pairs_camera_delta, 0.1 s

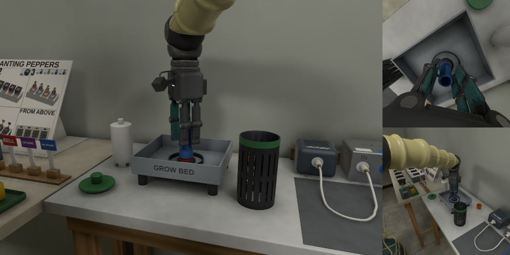R -14 17 666, 0 96 27, -44 -24 86, 35. Camera 1099, 0 -96 -27

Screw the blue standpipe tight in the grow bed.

position x=+0 y=+0 z=+0 rotation rx=+0.0 ry=-12.0 rz=-3.3 grip=-23
